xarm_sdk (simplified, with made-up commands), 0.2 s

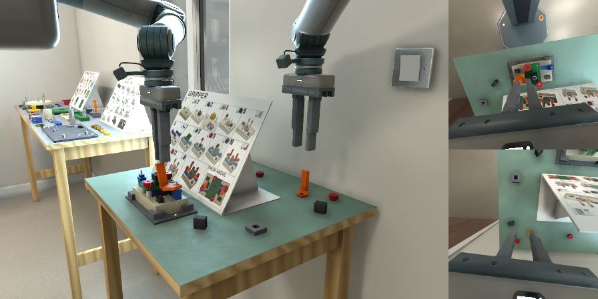R 626 -228 164, -1 0 -100, 9 100 0, 36. L 330 -56 141, 0 0 -100, 1 100 0, 17. Base. Camera -1 -801 367, 55 80 -25, 83 -56 0
right.set_servo_cartesian([625.6, -228.3, 164.2, -179.9, -0.4, 174.9])
right.set_gripper_position(238)
left.set_servo_cartesian([330.2, -55.6, 140.7, -179.9, 0.0, 179.3])
left.set_gripper_position(111)
base.move(0.0, 0.0, 0.0)

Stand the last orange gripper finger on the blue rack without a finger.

right.set_servo_cartesian([670.0, -195.3, 130.6, -180.0, -0.1, 174.9])
left.set_servo_cartesian([332.8, -32.5, 158.5, -180.0, 0.0, 182.1])
left.set_gripper_position(223)
base.move(0.1, -0.1, 0.0)
